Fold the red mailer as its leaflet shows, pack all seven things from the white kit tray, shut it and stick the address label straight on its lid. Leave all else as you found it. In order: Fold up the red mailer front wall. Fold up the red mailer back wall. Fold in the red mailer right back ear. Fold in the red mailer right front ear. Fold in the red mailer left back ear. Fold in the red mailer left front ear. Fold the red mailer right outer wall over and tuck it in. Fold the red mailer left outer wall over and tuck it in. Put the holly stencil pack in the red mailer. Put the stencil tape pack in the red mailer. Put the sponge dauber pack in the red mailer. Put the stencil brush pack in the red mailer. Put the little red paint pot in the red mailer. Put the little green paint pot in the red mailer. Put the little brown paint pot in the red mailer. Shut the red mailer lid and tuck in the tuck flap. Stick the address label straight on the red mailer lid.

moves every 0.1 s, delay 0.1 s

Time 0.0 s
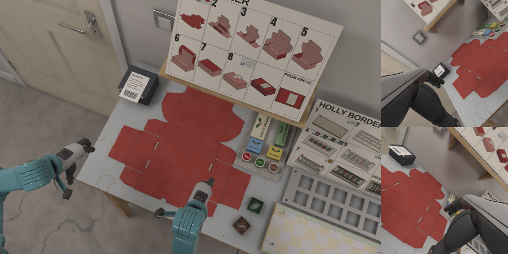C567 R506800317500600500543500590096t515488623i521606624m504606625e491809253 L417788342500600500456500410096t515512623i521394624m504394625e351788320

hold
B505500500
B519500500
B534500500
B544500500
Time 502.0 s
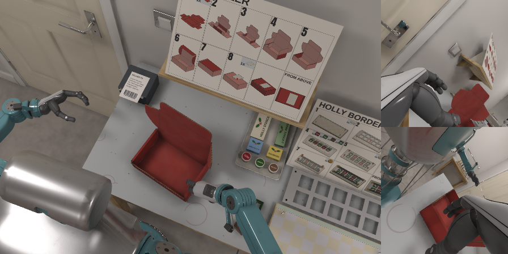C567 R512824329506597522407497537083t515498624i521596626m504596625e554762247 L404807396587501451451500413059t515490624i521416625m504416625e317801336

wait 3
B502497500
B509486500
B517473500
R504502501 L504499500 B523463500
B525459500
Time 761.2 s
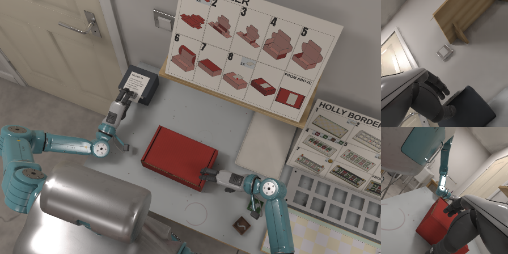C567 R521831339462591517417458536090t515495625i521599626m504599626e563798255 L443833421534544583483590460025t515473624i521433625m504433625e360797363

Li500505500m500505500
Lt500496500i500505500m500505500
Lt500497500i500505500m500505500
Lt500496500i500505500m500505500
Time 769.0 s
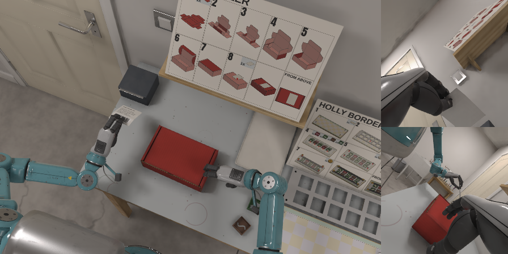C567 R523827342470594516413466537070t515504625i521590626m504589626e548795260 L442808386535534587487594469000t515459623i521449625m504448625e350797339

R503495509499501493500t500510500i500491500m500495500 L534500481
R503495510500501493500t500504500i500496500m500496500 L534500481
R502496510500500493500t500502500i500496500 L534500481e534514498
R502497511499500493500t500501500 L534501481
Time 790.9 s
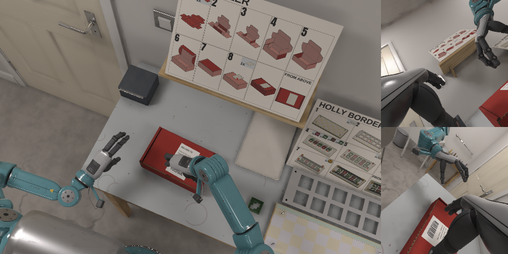C567 R494814343504600504416501555096t515488623i521605624m504606625e545790272 L442813363552553567468585458096t515510624i521398625m504395625e340790337

R522487481500510500500
R525489480500509500500
R527491478499509500500
R529493476499510500500
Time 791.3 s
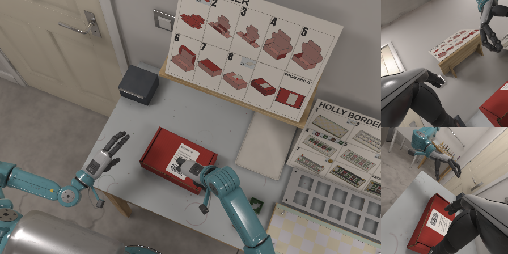C567 R503808336505600504425501566096t515488623i521606624m504606625e552788263 L442813363552553567468585458096t515512623i522394624m504393625e340790337

R528495477500509500500
R518498486500505500500
R506500495
hold
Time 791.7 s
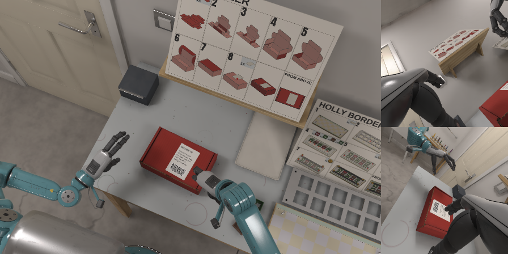C567 R514806327505600503433501575096t515488623i521606624m504606625e557785250 L442813363552553567468585458096t515512623i522394624m504393625e340790337

hold
hold
hold
hold
L500499500
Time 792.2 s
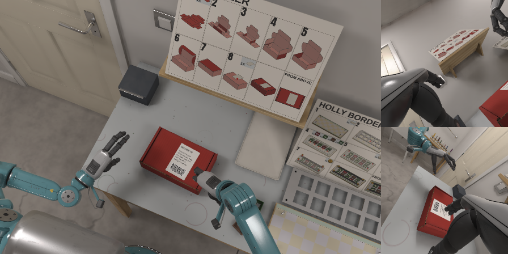C567 R514806327505600503433501574096t515488623i521606624m504606625e557785250 L442813363552553567468585458096t515512623i522394624m504393625e340790337

hold
hold
hold
hold
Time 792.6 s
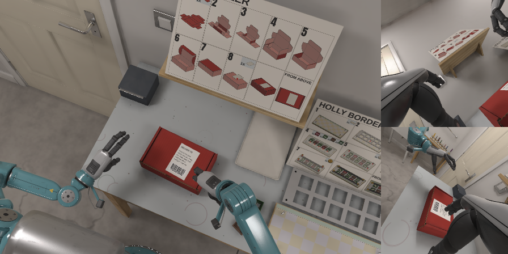C567 R514806327505600503433501574096t515488623i521606624m504606625e557785250 L442813363552553567468585458096t515512623i522394624m504393625e340790338

hold
hold
hold
hold
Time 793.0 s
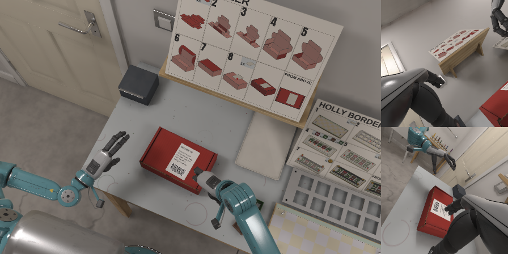C567 R514806327505600503433501574096t515488623i521606624m504606625e557785250 L442813363552553567468585458096t515512623i522394624m504393625e340790338

hold
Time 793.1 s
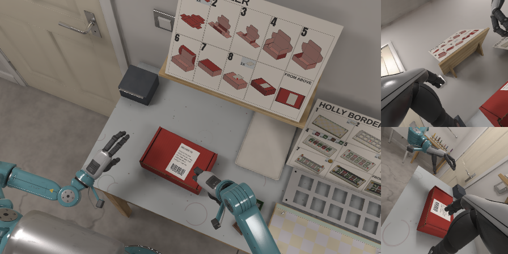C567 R514806327505600503433501574096t515488623i521606624m504606625e557785250 L442813363552553567468585458096t515512623i522394624m504393625e340790338

hold
hold
hold
hold
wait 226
done
